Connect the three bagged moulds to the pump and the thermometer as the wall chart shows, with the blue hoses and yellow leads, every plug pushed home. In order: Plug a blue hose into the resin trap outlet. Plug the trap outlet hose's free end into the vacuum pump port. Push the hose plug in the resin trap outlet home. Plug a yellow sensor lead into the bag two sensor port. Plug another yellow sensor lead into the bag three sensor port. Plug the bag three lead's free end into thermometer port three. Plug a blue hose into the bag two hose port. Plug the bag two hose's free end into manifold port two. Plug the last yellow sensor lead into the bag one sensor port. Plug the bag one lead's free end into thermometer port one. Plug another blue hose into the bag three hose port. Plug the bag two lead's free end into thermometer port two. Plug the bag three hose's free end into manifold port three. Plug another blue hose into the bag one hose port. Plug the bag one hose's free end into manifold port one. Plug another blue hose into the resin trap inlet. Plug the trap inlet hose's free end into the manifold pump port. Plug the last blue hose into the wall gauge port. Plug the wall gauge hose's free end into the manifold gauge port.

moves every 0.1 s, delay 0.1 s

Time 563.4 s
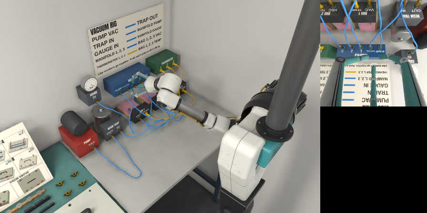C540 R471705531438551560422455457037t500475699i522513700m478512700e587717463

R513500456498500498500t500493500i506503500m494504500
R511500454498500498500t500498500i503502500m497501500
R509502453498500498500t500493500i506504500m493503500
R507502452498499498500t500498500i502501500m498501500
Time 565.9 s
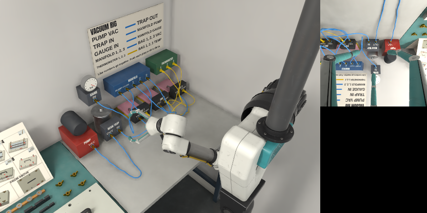C540 R475716470441559555419458459099t500444699i548528700m452528700e589728431

done
